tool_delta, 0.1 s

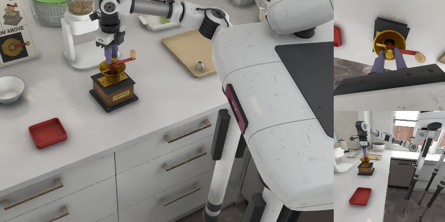R -154 927 1237, 0 100 0, 48 0 88, 27. Camera 1116, 3 69 72, 100 -5 0

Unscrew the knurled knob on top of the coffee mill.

R499500500500500482490
